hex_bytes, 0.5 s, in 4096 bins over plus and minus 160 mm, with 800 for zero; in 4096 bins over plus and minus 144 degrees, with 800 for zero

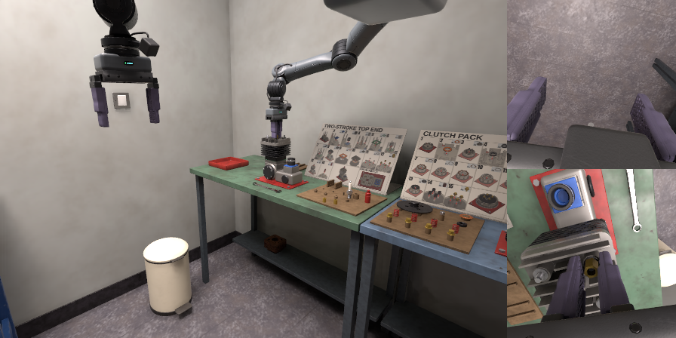R 106 172 1271, 0 100 0, -77 0 -64, 19. L -258 41 578, 0 100 0, 70 0 71, 94. Base. Camera 403, 0 25 97, 100 1 0

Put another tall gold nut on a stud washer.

81880574A8027FD7F5CCF800800800800800800000800800800
